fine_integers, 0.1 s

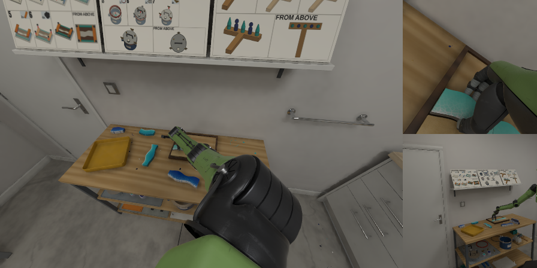R 550 -500 883, -5 14 -99, 40 -91 -14, 42, tips 15 18 124, 25 76 126, 6 74 126, -10 43 56. Base. Head -57 46. Camera 94 -68 1638, 38 -59 -72, -84 -54 0
55018,-50020,88265,-29347,-6132,254,4216,1523,1776,12443,2473,7562,12576,628,7422,12555,-990,4340,5584,0,0,0,-9996,8006

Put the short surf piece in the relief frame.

54995,-50023,88257,-29339,-6162,222,4865,1435,1416,12446,2479,7788,12574,633,7756,12557,-990,4140,5984,-11,0,-1,-9996,8006
